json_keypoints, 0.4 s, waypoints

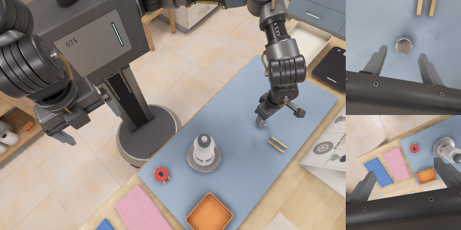R 440 -123 428, 0 0 -100, 0 100 0, 110. L 597 387 79, 0 0 -100, 0 -100 0, 60. Base. Camera 737 -41 840, -44 17 -88, 57 81 -12
{"right": {"points": [440.5, -123.1, 548.3, 440.4, -188.2, 428.3, 440.4, -58.2, 428.2]}, "left": {"points": [596.6, 387.0, 198.8, 596.9, 347.0, 78.8, 596.6, 427.1, 78.8]}, "base": [0.0, 0.0, 0.000]}

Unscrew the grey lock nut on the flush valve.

{"right": {"points": [440.0, -123.3, 548.3, 440.1, -188.3, 428.3, 440.1, -58.3, 428.3]}, "left": {"points": [589.9, 313.3, 333.4, 589.9, 273.3, 213.4, 589.6, 353.4, 213.5]}}
